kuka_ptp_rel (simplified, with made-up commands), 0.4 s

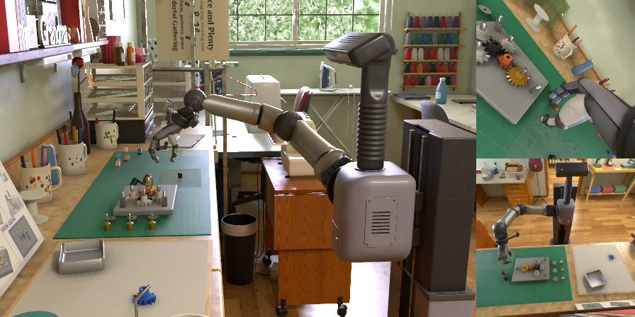R joints 141 63 48 66 -71 -66 -3, 556 -432 103, 0 -1 -100, 100 0 0, 32, tips 12 17 105, 20 62 105, 5 62 106, -8 34 55. Torso joints 645. Base. Camera 428 1211 496, -6 -97 -23, -100 6 0

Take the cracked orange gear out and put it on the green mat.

PTP_REL {A1 -2.38, A2 -7.99, A3 0.38, A4 5.73, A5 -1.42, A6 3.90, A7 13.39}
GRIP(32.2)
